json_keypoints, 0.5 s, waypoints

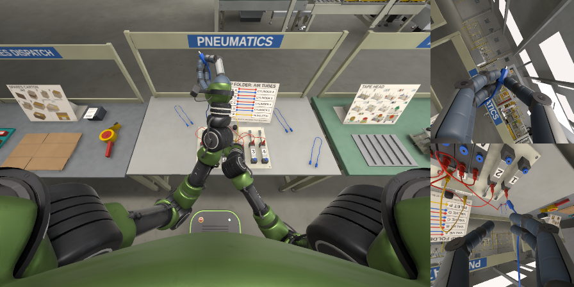R 474 -35 264, 61 43 -67, -57 82 0, 26, tips 0 -22 146, 12 21 147, -12 21 146. L 531 28 682, 92 33 22, -2 -52 86, 2, tips 0 10 144, 12 -11 147, -12 -8 146. Base. Head 0 60. Camera 99 -1 937, 50 0 -87, 0 -100 0
{"right": {"points": [400.7, -86.0, 344.4, 486.9, -53.6, 264.1, 460.4, -15.7, 264.2], "thumb": [0.0, -22.4, 145.8], "index": [11.5, 20.8, 146.8], "middle": [-11.5, 21.1, 146.4]}, "left": {"points": [421.1, -10.8, 655.7, 531.2, 22.5, 691.8, 531.7, 34.0, 672.8], "thumb": [0.0, 9.9, 144.3], "index": [11.5, -11.0, 147.2], "middle": [-11.5, -7.9, 145.5]}, "base": [0.0, 0.0, 0.000], "head": [0.002, 1.046]}

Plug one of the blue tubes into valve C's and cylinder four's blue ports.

{"right": {"points": [400.7, -86.0, 344.4, 487.0, -53.6, 264.1, 460.4, -15.6, 264.2], "thumb": [0.0, -21.8, 145.9], "index": [11.5, 21.8, 146.3], "middle": [-11.5, 21.6, 147.1]}, "left": {"points": [421.1, -10.7, 655.7, 531.1, 23.1, 690.9, 531.6, 33.5, 673.8], "thumb": [0.0, -5.5, 136.7], "index": [11.5, 4.1, 140.0], "middle": [-11.5, 3.3, 140.7]}}
